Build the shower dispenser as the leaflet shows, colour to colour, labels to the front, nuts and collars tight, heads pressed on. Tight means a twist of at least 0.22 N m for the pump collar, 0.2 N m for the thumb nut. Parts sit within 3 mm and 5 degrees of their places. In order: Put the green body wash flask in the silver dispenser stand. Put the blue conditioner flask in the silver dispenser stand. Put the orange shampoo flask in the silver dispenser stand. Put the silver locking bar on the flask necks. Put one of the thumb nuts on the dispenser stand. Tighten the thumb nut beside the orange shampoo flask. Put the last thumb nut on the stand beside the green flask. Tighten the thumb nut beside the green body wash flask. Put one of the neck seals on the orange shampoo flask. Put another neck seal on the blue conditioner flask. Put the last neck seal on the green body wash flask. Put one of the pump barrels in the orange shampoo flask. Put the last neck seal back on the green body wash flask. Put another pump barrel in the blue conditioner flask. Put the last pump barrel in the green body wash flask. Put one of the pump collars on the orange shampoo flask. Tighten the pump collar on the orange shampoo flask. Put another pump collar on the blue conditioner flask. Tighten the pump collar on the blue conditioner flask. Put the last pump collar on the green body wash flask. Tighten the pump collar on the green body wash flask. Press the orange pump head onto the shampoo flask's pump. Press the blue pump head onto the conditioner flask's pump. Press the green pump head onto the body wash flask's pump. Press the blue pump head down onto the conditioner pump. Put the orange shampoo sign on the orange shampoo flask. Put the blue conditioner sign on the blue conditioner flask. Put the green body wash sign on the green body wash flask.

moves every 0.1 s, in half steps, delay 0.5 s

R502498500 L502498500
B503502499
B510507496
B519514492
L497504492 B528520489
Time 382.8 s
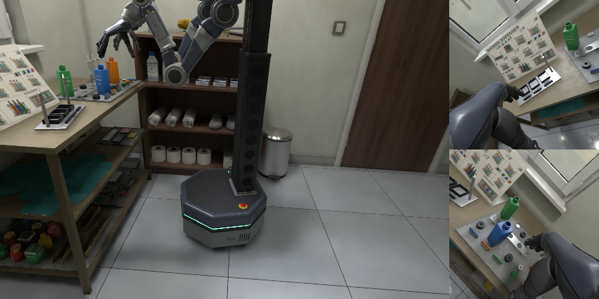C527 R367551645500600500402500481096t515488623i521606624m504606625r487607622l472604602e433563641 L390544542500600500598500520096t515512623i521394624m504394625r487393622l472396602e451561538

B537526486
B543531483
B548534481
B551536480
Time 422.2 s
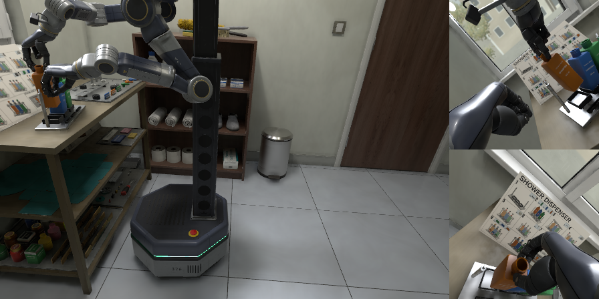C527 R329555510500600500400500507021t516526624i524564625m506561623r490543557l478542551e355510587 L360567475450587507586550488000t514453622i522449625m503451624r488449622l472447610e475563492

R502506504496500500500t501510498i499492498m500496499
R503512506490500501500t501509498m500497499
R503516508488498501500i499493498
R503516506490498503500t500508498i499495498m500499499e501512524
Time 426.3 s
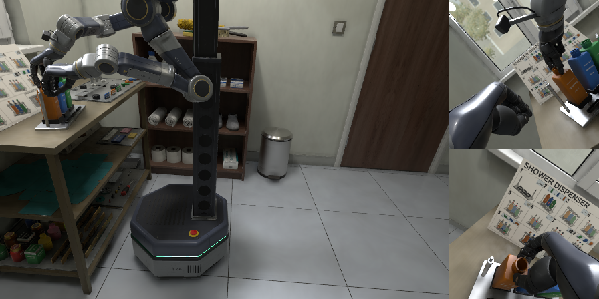C527 R329571511500599484400501505023t516525625i524565626m506561623r490542557l478541551e357522597 L360567475450587507586550488000t514453622i522449625m503451624r488449622l472447610e475563492

Rm500513501
Rm500508501r500501503l500500502
Rm501505501r500500502
R502496502r500500502l500500502
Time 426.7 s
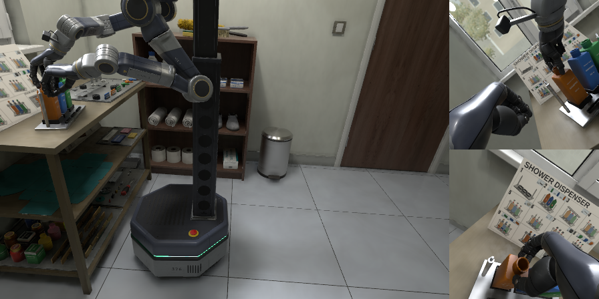C527 R329571511500599484400501505039t516518624i524574626m506571624r490541558l478541553e357522597 L360567475450587507586550488000t514453622i522449625m503451624r488449622l472447610e475563492

R502478502m500501500r500500502e494482503
R501458508m500499500l501500502
R497448532m500497500
R496450559502500500500
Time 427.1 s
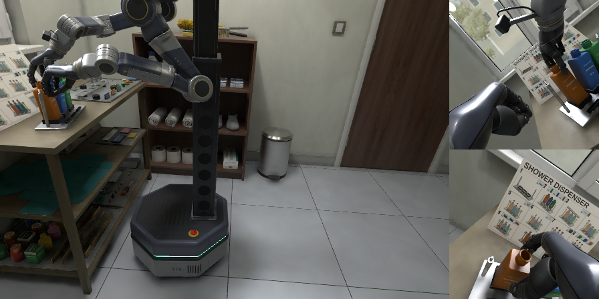C527 R329571511500599484400501505062t515509624i524585626m506586625r490541564l478540556e357522597 L360567475450587507586550488000t514453622i522449625m503451624r488449622l472447610e475563492

R493470585l500500501e508486578
R491492604504500500500e518494595
R489508610l500499501e529502600
R491514608504500500500
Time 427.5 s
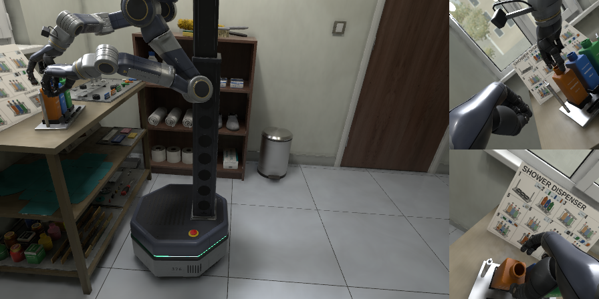C527 R329565513500599484400501505062t515509624i524585626m507587626r490540566l479540558e356518600 L360567475450587507586550488000t514453622i522449625m503451624r488449622l472447610e475563492

R493516607506500499500
R493516605e551506587
R493518603504500500500e557502582
R493520603506500499500e560502576
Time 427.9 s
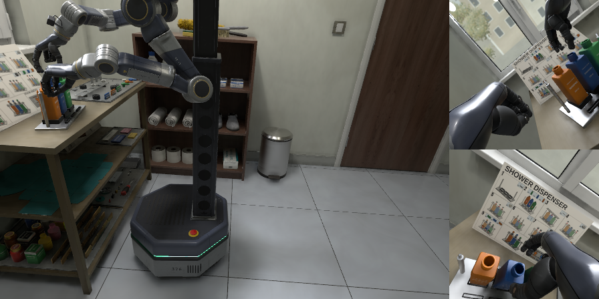C527 R327560532500599486400501505061t515509624i524585626m507585626r490540566l478540559e360517619 L360567475450587507586550488000t514453622i522449625m503451624r488449622l472447610e475563492

R491520606e568504571
R489518608504502502500e571500567
R491518608504502502500e573496559
R491518606504500500500e572496551
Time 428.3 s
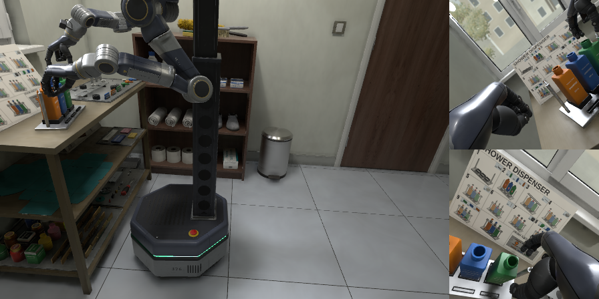C527 R325564556500599489400501505061t515509624i524585626m507585626r490540566l479539560e372518639 L360567475450587507586550488000t514453622i522449625m503451624r488449622l472447610e475563492

R491518606504500500500e569496541
R491518606506500499500e566492537
R493518603e561492530
R493520603504502502500e559494524
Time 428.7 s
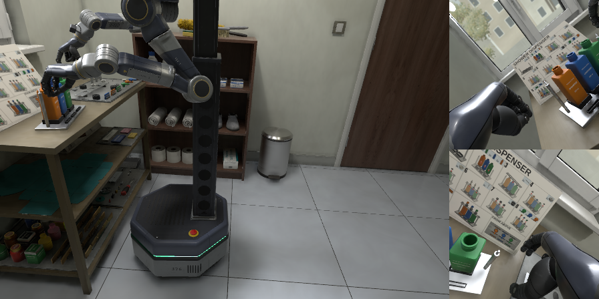C527 R322568580500600493400500506061t515509624i524585626m507585626r490540566l479539560e387519654 L360567475450587507586550488000t514453622i522449625m503451624r488449622l472447610e475563492

R493528601504502502500e552496519
R492534597504500500500
R494542577504500500500
R496546553
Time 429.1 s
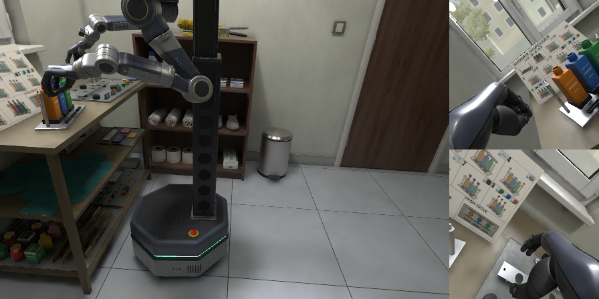C527 R320573604500600496400501506061t515509624i524585626m507585626r490540566l479539560e402517663 L360567476450587507586550488000t514453622i522449625m503451624r488449622l472447610e475563492

R499544530
R501536512502500502500
R502520504
Re498498500
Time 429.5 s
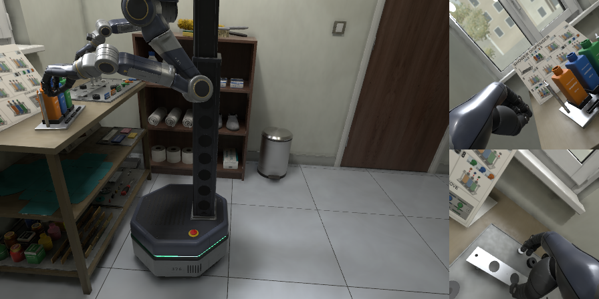C527 R318580626500600499400500506061t515509624i524585626m507585626r490540566l478539560e412518666 L360567476450587507586550488000t514453622i522449625m503451624r488449622l472447610e475563492

hold
hold
hold
hold
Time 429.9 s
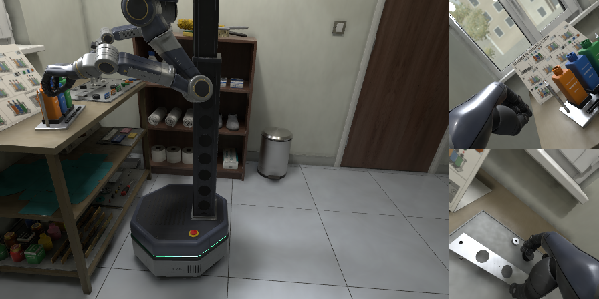C527 R318589632500600500400500506061t515509624i524585626m507585626r490540566l479539560e413522665 L360567476450587507586550488000t514453622i522449625m503451624r488449622l472447610e475563492

R502498496
R502496496
hold
hold
hold
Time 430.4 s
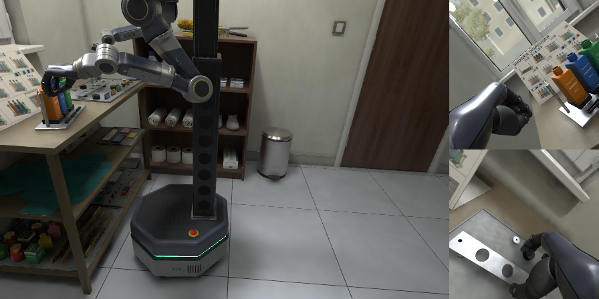C527 R318589632500600500400500506061t515509624i524585626m507585626r490540566l479539560e413521665 L360567476450587507586550488000t514453622i522449625m503451624r488449622l472447610e475563492

R502508498
R502516498
R502518498500502502500
R502518496
R502518496
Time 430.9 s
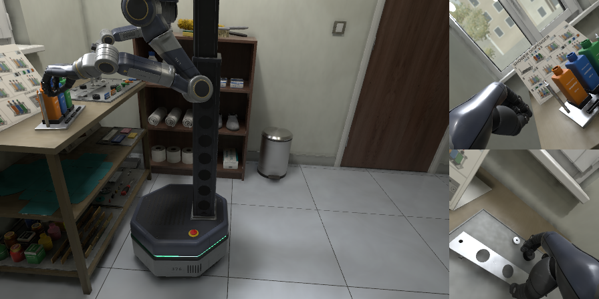C527 R318589631500600500400500506061t515509624i524585626m507585626r490540566l479539560e413521665 L360567476450587507586550488000t514453622i522449625m503451624r488449622l472447610e475563492

R502518498500500502500
R502518500
R502518500
R502518500500500502500
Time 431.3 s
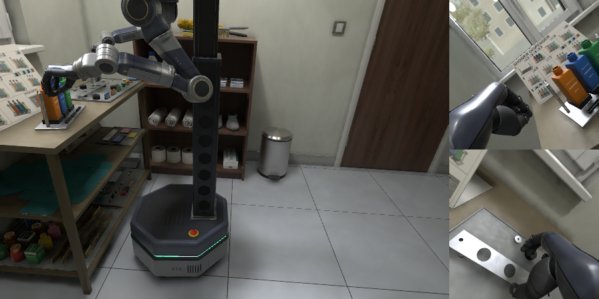C527 R317592631499600500400499507061t515509624i524585626m507585626r490540566l479539560e413525664 L360567476450587507586550488000t514453622i522449625m503451624r488449622l472447610e475563492

R502520500
R502520500e498508496
R502518498
R500518498
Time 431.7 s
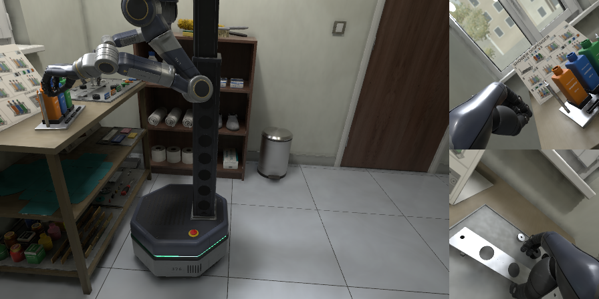C527 R317597631498600500400498507061t515509624i524585626m507585626r490540566l479539560e414528663 L360567476450587507586550488000t514453622i522449625m503451624r488449622l472447610e475563492

R500516498
R502508498
hold
hold
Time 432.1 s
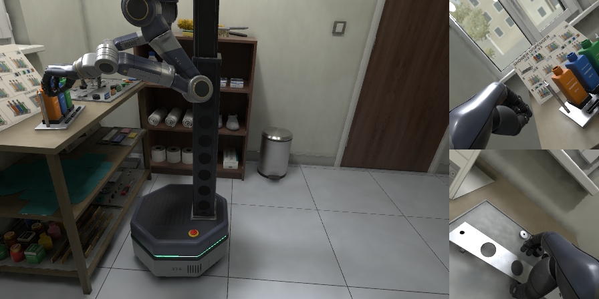C527 R317601631498600500400498507061t515509624i524585626m507585626r490540566l479539560e414530662 L360567476450587507586550488000t514453622i522449625m503451624r488449622l472447610e475563492

Rt500504500i500496500m500495500
Rt500512500i500488500m500488500
Rt500512500m500488500
Rt500502500i500499500m500498499
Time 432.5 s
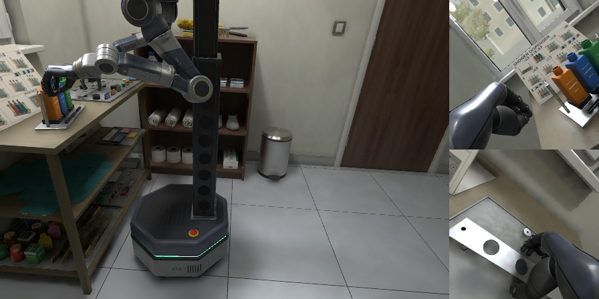C527 R317604631498600500400498507061t515509624i524585626m507585626r490540566l479539560e413531661 L360567476450587507586550488000t514453622i522449625m503451624r488449622l472447610e475563492

Rt501506499i500498499m500497498r500500499l500501499
Rt501511498i499496499m499495498r500500497l501500497
Rt501515498i499492499m499492499l501501497
Rr500500497
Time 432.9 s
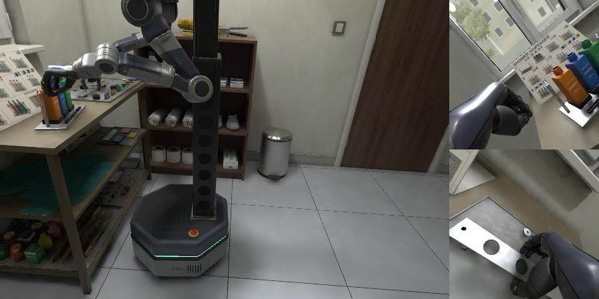C527 R317604631498600500400498507043t515518624i524576626m507575626r490540566l479539560e413531661 L360567476450587507586550488000t514453622i522449625m503451624r488449622l472447610e475563492

Ri500494499m500492498r500500497l501501498
Rt501514497i500494499l500500498
Rr500500497l500500498
R502496500l500500498
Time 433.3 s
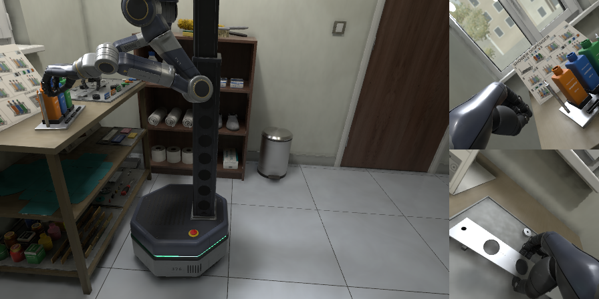C527 R317604631498600500400498507040t515520624i523575625m506575625r490540564l479539557e413531661 L360567476450587507586550488000t514453622i522449625m503451624r488449622l472447610e475563492

R502476498r500501497l500501498
R502454496
R503430494r500501498l500501498e497462514
R505412489e498450518
R504398479r500501498e492446515
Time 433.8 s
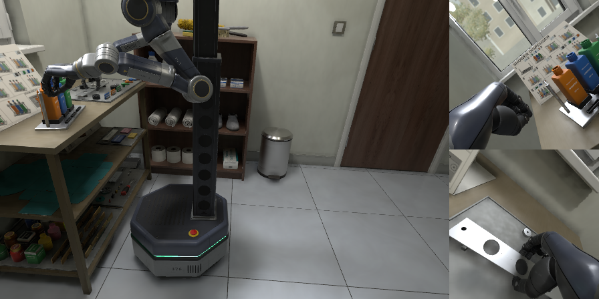C527 R317604631498600500400498507039t515520624i524574625m506574625r490540560l479540554e413531661 L360567476450587507586550488000t514453622i522449625m503451624r488449622l472447610e475563492

R504396465500498500500e487448511
R506404447500496500500e476454505
R507416433500494500500e468460499
R508428419500492500500e457466492
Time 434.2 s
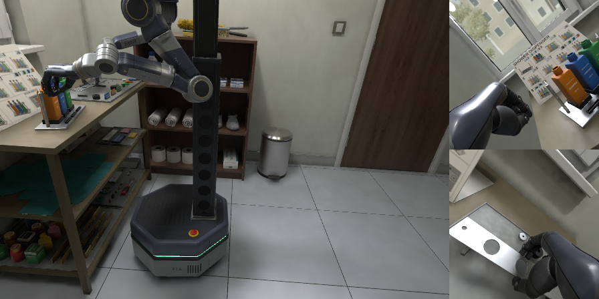C527 R318593630497600500400497507039t515520624i524574625m506574625r490541558l478541552e414524664 L360567476450587507586550488000t514453622i522449625m503451624r488449622l472447610e475563492

R508440409500492500500e448472487
R510454402500492500500e440480480
R511466398500492500500e435486475
R511474396500494500500e428490465
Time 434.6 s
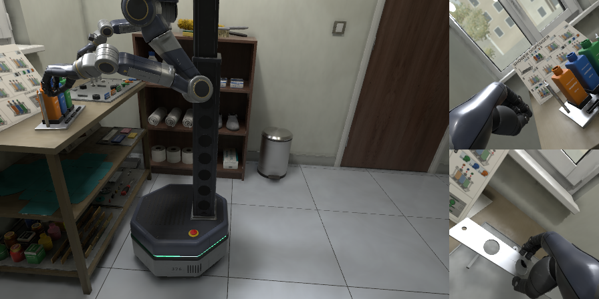C527 R319572621497600500400497505039t515520624i524574625m506574625r490542556l478541551e409514666 L360567476450587507586550488000t514453622i522449625m503451624r488449622l472447610e475563492

R511480396500494500500e423494454
R511488392500492500500e422498448
R513494390500492500500e421500438
R510496388500492500500e422500430
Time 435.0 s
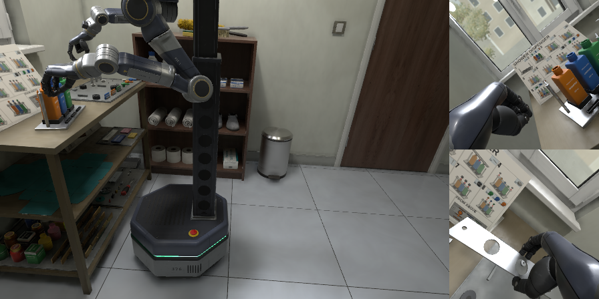C527 R320561601497600500400497499039t515520624i524574625m506574625r490542556l478541551e397509662 L360567476450587507586550488000t514453622i522449625m503451624r488449622l472447610e475563492

R508496389500492500500e425498419
R509496390500492500500e433498417
R513496394498492500500e443498414
R515496396498494500500e451500415
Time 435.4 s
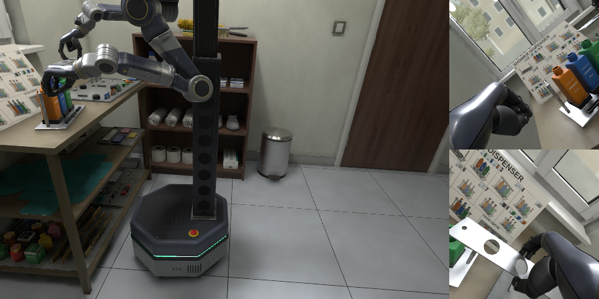C527 R322558578497600500400497494039t515520624i524574625m506574625r490542556l478541551e380509650 L360567476450587507586550488000t514453622i522449625m503451624r488449622l472447610e475563492

R515498398500494500500e456498410
R513508410500494500500e467502419
R509518429500494502500
R506526457
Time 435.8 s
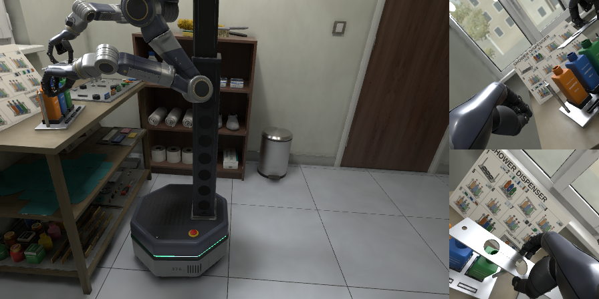C527 R324558556498600500401498489039t515520624i524574625m506574625r490542556l478541551e368508637 L360567475450587507586550488000t514453622i522449625m503451624r488449622l472447610e475563492

R504528483
R502516498498500500500
R502504502
hold
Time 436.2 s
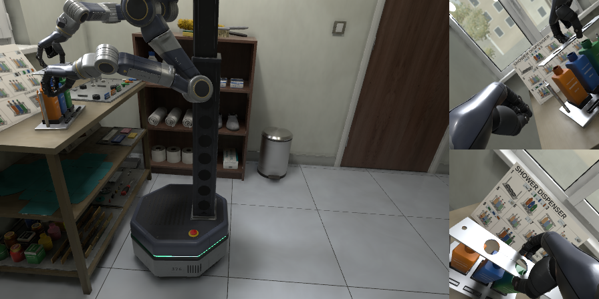C527 R326559532498600500401498484039t515520624i524574625m506574625r490542556l478541551e357509615 L360567475450587507586550488000t514453622i522449625m503451624r488449622l472447610e475563492

Rt500514497i499494499m500492498r499501499l500501499
hold
hold
R502496502
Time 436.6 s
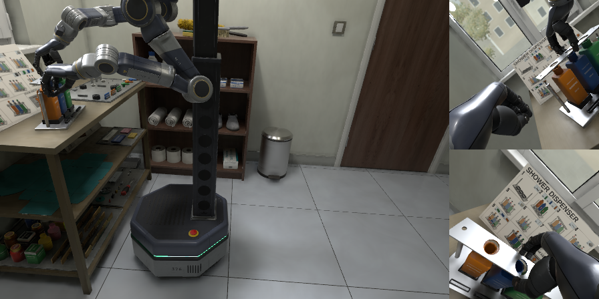C527 R327564528498600499402498483039t515520624i524574625m506574625r490542556l478541551e357512612 L360567475450587507586550488000t514453622i522449625m503451624r488449622l472447610e475563492

R502496504
hold
hold
hold
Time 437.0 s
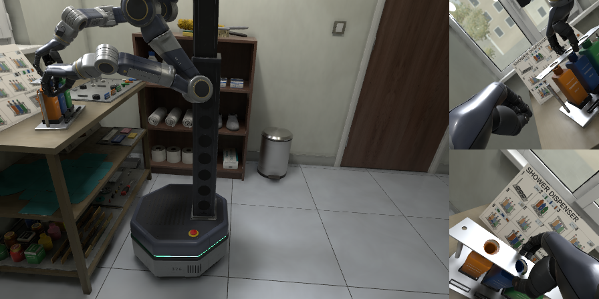C527 R327564528498600499402498483039t515520624i524574625m507574625r490543555l478542551e357512613 L360567475450587507586550488000t514453622i522449625m503451624r488449622l472447610e475563492

R500500500502500502500
R500502498
R500504496504500502500
R500502496
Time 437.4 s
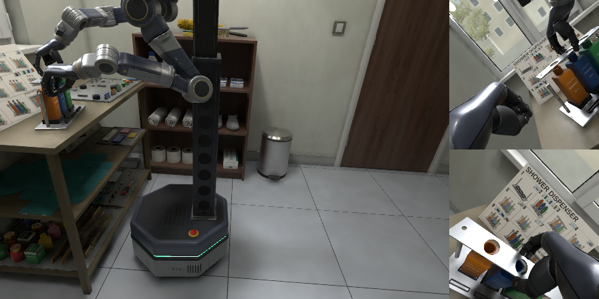C527 R327564529498600499402497483039t515520624i524574625m507574625r490543555l478542550e357512613 L360567475450587507586550488000t514453622i522449625m503451624r488449622l472447610e475563492

R502500498502500502500
hold
hold
hold
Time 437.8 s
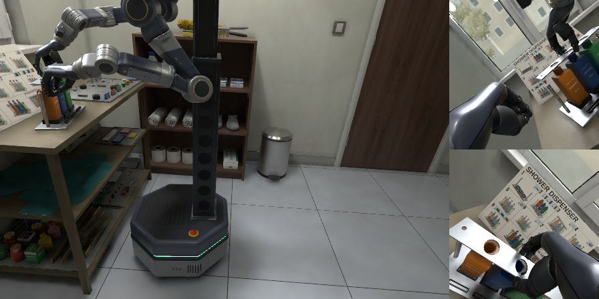C527 R326565528497600501402497482039t515520624i524574625m507574625r490543555l478542550e357512611 L360567475450587507586550488000t514453622i522449625m503451624r488449622l472447610e475563492

R502496502498502500500
hold
R502496500
hold
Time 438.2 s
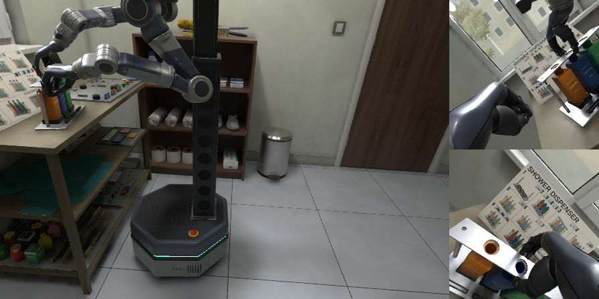C527 R326566528496600502402497482039t515520624i524574625m507574625r490543555l478542550e357512611 L360567475450587507586550488000t514453622i522449625m503451624r488449622l472447610e475563492

hold
R502496502
hold
R502498502
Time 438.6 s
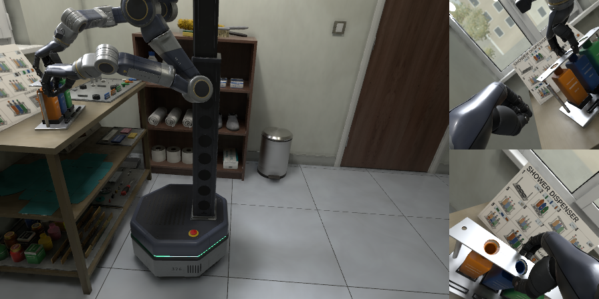C527 R326566528496600501401496483039t515520624i524574625m507574625r490543555l478542550e357512611 L360567475450587507586550488000t514453622i522449625m503451624r488449622l472447610e475563492

R504502500
R504504500
R502504500
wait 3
R502504500
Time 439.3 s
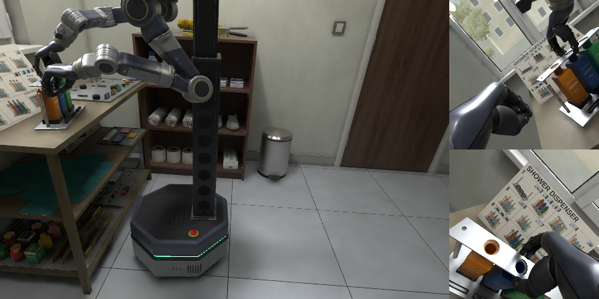C527 R326566528496600501401496483039t515520624i524574625m507574625r490543555l478542550e357513611 L360567475450587507586550488000t514453622i522449625m503451624r488449622l472447610e475563492

R502508500e500500496
R502508502e500498496
R502508502
R502508500
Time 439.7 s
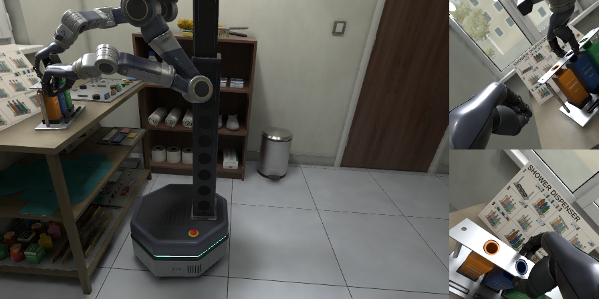C527 R326567528496600501401496483039t515520624i524574625m507574625r490543555l478542550e357513611 L360567475450587507586550488000t514453622i522449625m503451624r488449622l472447610e475563492

R502510502
R502512502
R500512502
Rt501510499i500494500m499492498
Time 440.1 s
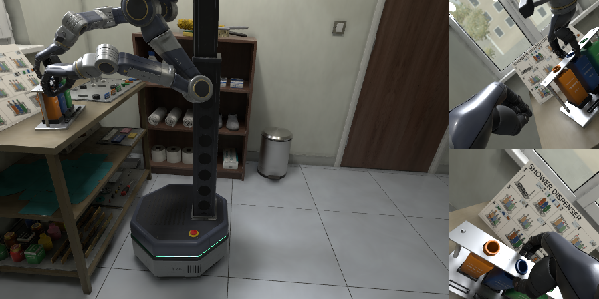C527 R326569528496600502401496483039t514520624i524574625m507574625r490543555l478542550e357513610 L360567475450587507586550488000t514453622i522449625m503451624r488449622l472447610e475563492

hold
hold
R502502502t501506499i500496499m500494498
R502504502t501503500i500498499m500496499
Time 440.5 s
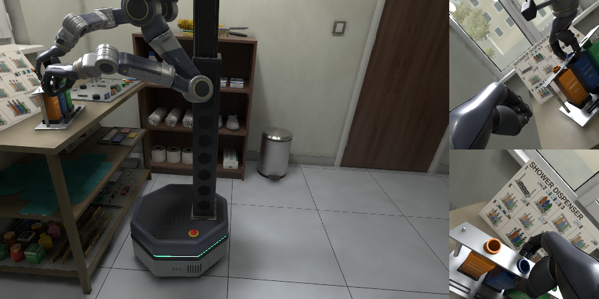C527 R326571528496600501401496483032t514525623i523572625m507572625r490543555l478542550e357515610 L360567475450587507586550488000t514453622i522449625m503451624r488449622l472447610e475563492

R502502502t500501500i500499500m500499500
R504500502t500499500i500501500m500501500
Rt500499500i500502500m500502500
R502496500t500497500i500503500m500503500
Rt500496500i500504500m500504500
Rt500490500i500508500m500509500r500498504l500498503
Rt501491500m500507500r500499504l500499503
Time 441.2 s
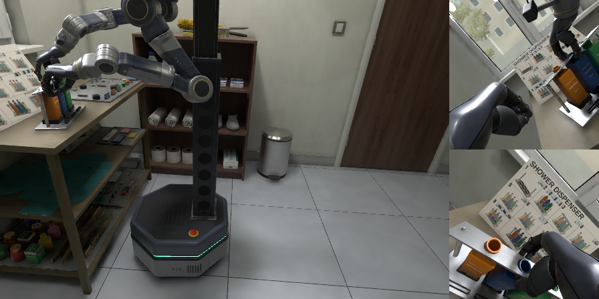C527 R326571528496600501401496483033t514524624i524572625m506572625r490543555l478542550e357515611 L360567475450587507586550488000t514453622i522449625m503451624r488449622l472447610e475563492

R502498502t501493500m500504500r500498507l501498506
Rt501498500i500501500r500499504l501499503
Rr500500502l501498504
Rr500500502l501499503
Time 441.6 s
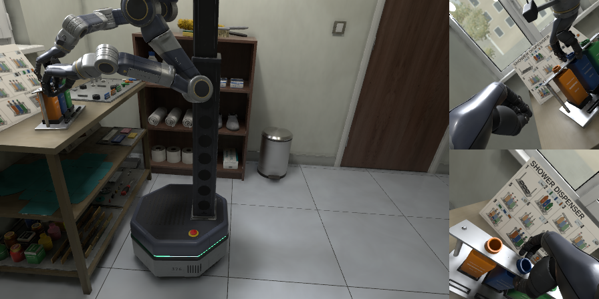C527 R326571528496600501401496483042t514519624i524576626m506576625r490543555l478542551e357515610 L360567475450587507586550488000t514453622i522449625m503451624r488449622l472447610e475563492

Re506530497
Rr500500502e516566496
Rr500500502l500500501e525594493
Re533614490
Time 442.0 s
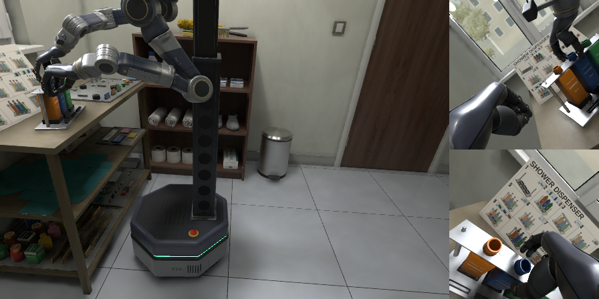C527 R326571528496600501401496483055t515511624i524582625m506582625r490540562l478540556e357515611 L360567475450587507586550488000t514453622i522449625m503451624r488449622l472447610e475563492

Rr500500502e533616490
Re535618490
Re583716463
R501504506502502500500e580668453
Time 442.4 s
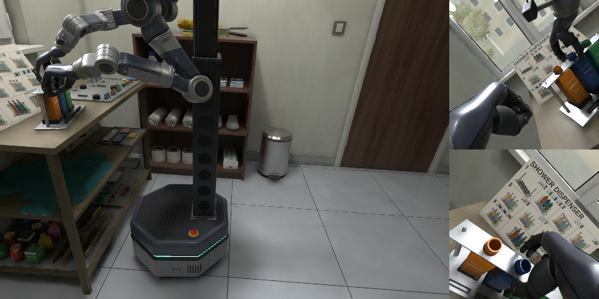C527 R326571528496600502401496483055t515512624i524582625m506582625r490541564l479539559e357515611 L360567475450587507586550488000t514453622i522449625m503451624r488449622l472447610e475563492

Re550582463
hold
hold
Re504506498
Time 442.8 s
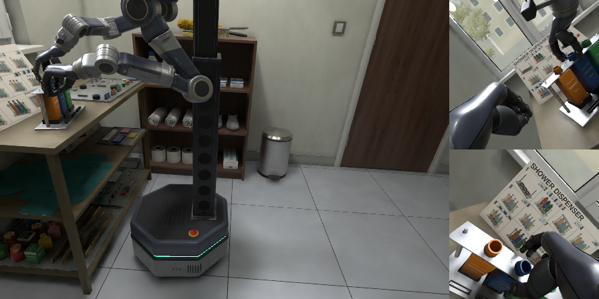C527 R326570527496600501402496483055t515512624i524582625m506582625r490540566l479539559e365538607 L360567475450587507586550488000t514453622i522449625m503451624r488449622l472447610e475563492

Le505498487
Le516488464
Le523480447
Le524476439
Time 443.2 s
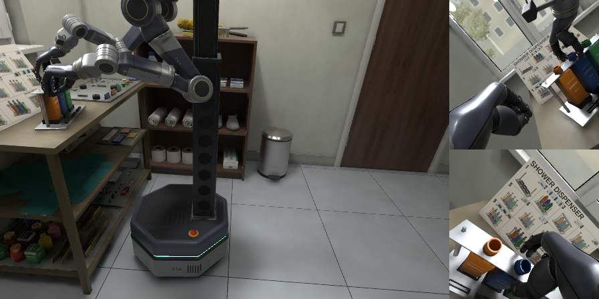C527 R326571528496600502401497483055t515512624i524582625m506582625r490541566l479539559e372548603 L360567475450587507586550488000t514453622i522449625m503451624r488449622l472447610e475563492

Le522472437
Le520470438
Le516468438
Le512466438
